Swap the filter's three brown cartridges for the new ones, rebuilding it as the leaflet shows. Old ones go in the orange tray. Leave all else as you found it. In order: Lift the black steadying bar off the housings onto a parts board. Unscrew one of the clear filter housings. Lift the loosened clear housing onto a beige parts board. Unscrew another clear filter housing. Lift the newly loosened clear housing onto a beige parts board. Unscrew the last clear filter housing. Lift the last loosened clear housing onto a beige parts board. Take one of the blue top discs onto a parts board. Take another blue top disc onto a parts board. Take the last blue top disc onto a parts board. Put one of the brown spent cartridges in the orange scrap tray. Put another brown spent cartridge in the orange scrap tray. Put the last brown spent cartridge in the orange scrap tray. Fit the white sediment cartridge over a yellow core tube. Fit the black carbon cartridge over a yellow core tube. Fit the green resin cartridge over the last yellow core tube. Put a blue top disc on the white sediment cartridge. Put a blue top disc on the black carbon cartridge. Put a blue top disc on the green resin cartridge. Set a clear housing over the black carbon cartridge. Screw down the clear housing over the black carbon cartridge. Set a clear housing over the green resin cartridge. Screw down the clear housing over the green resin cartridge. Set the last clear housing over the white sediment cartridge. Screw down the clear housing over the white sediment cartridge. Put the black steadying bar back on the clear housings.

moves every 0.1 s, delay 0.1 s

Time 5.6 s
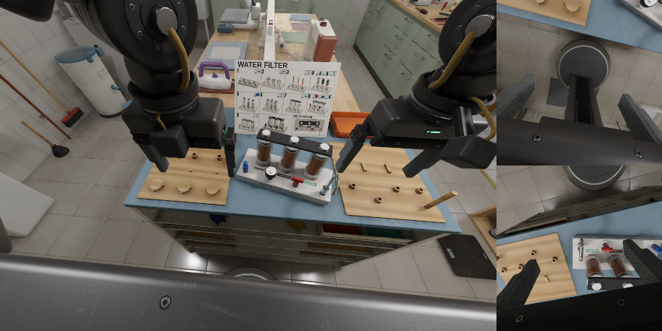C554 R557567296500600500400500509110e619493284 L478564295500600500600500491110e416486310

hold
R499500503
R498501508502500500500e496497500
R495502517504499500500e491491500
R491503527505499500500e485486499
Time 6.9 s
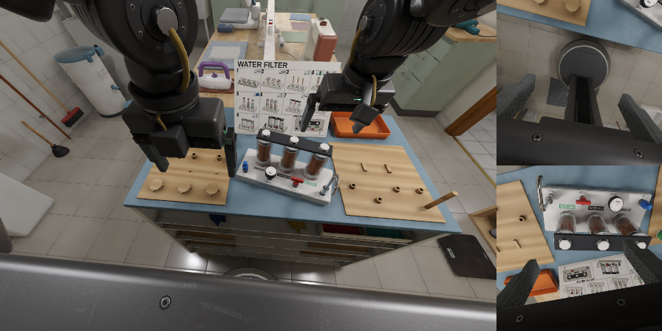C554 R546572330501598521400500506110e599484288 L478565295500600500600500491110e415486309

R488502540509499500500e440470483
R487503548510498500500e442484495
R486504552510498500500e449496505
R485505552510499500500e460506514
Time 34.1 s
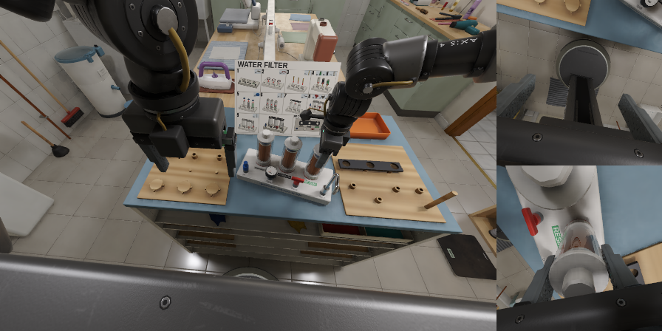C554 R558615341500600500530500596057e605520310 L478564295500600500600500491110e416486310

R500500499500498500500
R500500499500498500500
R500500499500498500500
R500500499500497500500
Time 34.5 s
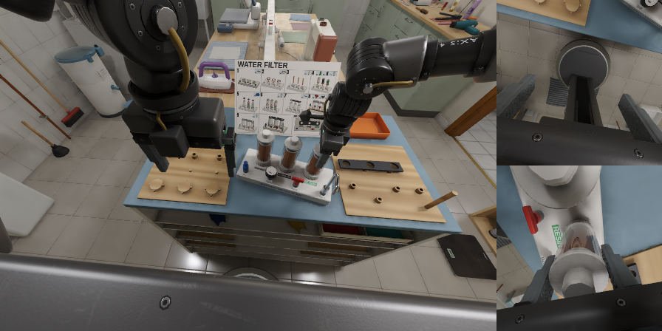C554 R558615341500600500526500596057e605520310 L478564295500600500600500491110e416486310

R500500499500496500500
R500500499500496500500
R500500499500495500500
R500500499500495500500
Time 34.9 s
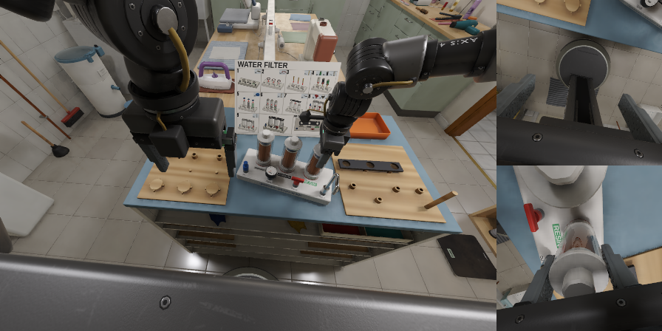C554 R558615341500600500522500598057e605520310 L478564295500600500600500491110e416486310

R500500499500495500500
R500500499500495500500
R500500499500495500500
R500500499500495500500
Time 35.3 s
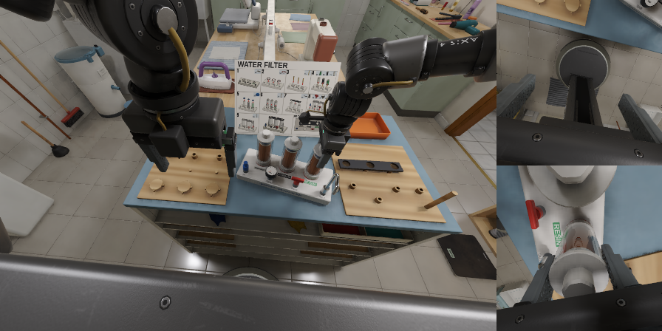C554 R558615341500600500515500599057e605520310 L478564295500600500600500491110e416486310

R500500499500495500500
R500500499500495500500
R500500499500495500500
R500500499500495500500
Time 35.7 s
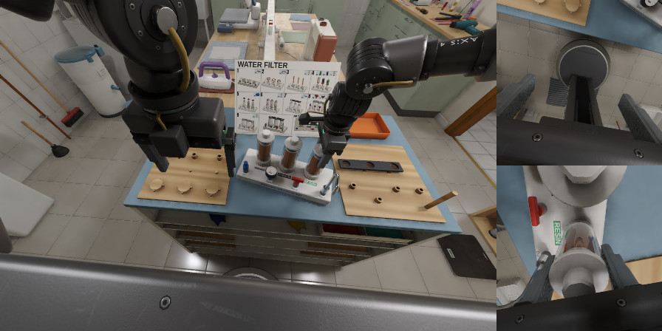C554 R558615341500600500509500600057e605519310 L478564295500600500600500491110e416486310

R500500499500494500500
R500500499500495500500
R500500499500497500500
hold
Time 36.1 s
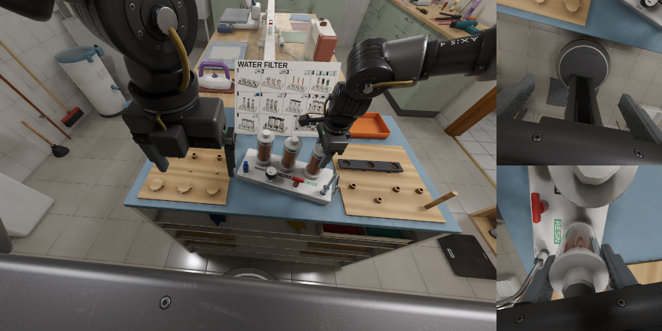C554 R559615341500600500502500600057e605519310 L478564295500600500600500491110e416486310

hold
R499500499500495500500
R499499499500490500500
R499498499500487500500
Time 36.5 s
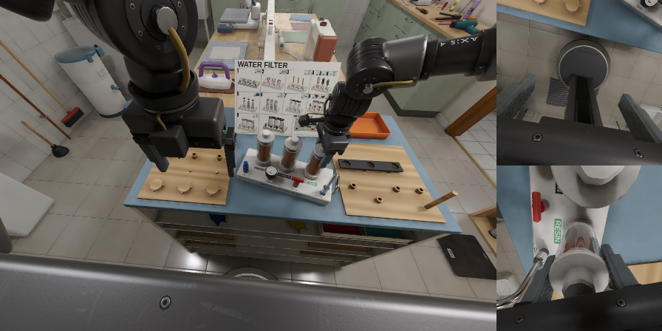C554 R558615341500600500499500600057e605519310 L478564295500600500600500491110e416486310

R500497499500487500500
R500497499500487500500
R500496499500487500500
R500496499500487500500
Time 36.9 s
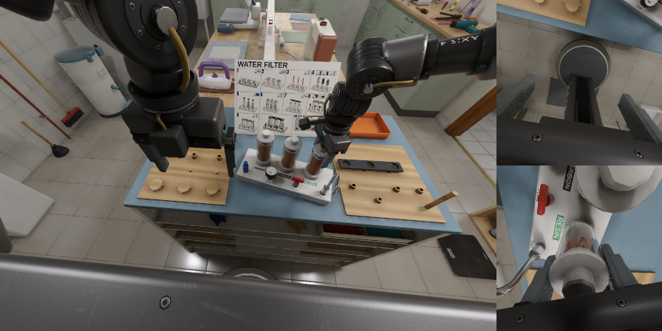C554 R558615341500600500481500598057e604518310 L478564295500600500600500491110e416486309

R500496499500487500500e498493498
R500496499500488500500
R500496499500489500500
R500496499500492500500
